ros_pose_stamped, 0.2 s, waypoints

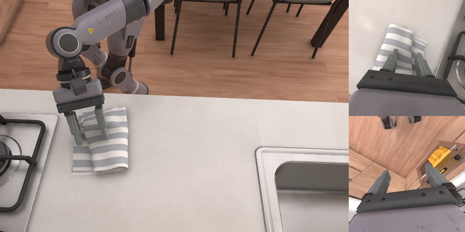R 341 12 605, 0 0 -100, 0 100 0, 94. L 464 686 416, 29 58 -76, 89 -46 -2, 48. Camera 533 1007 972, -38 -36 -85, -73 69 3
right_pose: {position: {x: 0.3409, y: 0.0125, z: 0.6048}, orientation: {x: 0.001, y: -1.000, z: 0.000, w: 0.000}}
right_gripper: {position: 0.0940}
left_pose: {position: {x: 0.4635, y: 0.6859, z: 0.4165}, orientation: {x: -0.805, y: -0.483, z: -0.290, w: 0.186}}
left_gripper: {position: 0.0478}

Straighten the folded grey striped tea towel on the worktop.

left_pose: {position: {x: 0.4630, y: 0.6854, z: 0.4055}, orientation: {x: -0.805, y: -0.482, z: -0.291, w: 0.186}}
